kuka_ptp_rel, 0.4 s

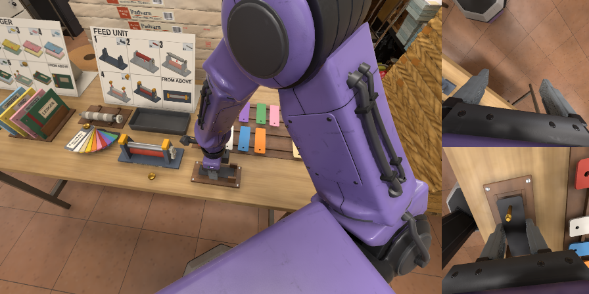R joints 147 -15 12 125 24 -24 133, 388 -149 35, -1 0 -100, 81 -58 -1, 39. L joints 170 -10 -36 119 36 -70 -24, 371 416 253, 0 0 -100, 0 100 0, 94. Torso joints 718. Base. Head -27 56. Camera 114 -32 618, 50 -25 -83, -45 -89 0

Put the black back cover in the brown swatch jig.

R: PTP_REL {A1 -1.64, A2 0.57, A3 -0.45, A4 -0.29, A5 -0.44, A6 1.73, A7 -1.25}
R: GRIP(34.4)
